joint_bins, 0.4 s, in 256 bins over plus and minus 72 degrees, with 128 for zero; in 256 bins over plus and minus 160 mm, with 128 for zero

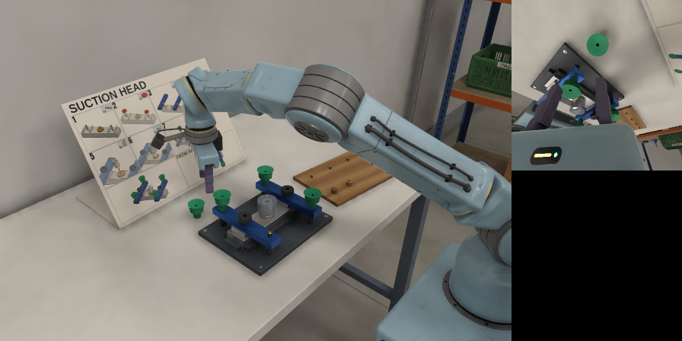R joints -45 54 -53 74 18 85 87, 641 200 981, 0 0 -100, 86 -51 0, 54. Torso joints 518. Base. Camera -38 772 1535, 57 -63 -53, -74 -67 0

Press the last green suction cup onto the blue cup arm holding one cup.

132 141 126 120 138 127 148 192 128 128 128 128
